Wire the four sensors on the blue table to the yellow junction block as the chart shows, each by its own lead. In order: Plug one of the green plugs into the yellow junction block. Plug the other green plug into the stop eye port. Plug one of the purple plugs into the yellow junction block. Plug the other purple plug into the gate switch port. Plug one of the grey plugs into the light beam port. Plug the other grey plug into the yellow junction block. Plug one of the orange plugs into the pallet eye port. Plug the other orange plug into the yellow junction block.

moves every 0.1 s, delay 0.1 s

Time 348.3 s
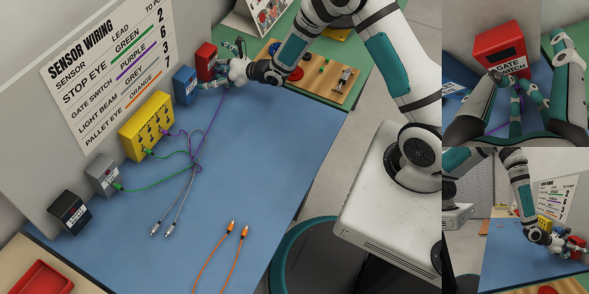C555 R498729494427545551553585503009t500494642i589471645m510510646r489514646l410471645e569608428

R503500499
R503500498t500506496i499501500m490491492r509489492l501500501
Rm491492493r508489493
R503499498t500508495m490490492r510488492
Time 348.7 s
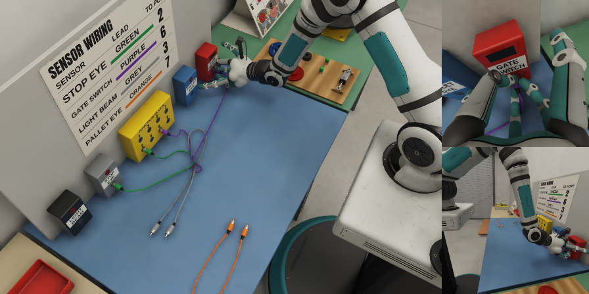C555 R498729494427544551553585503010t500493642i588471645m510509646r489514646l411471645e569608428

Rt500511493m489489490r511486490
Rt500513492m488487489r512485489
Ri501499500l500500499
R502500499t500508495i507497497m490491492r510489492l493498496
R501501499t500498501i516495491m496500498r505495497l484495491
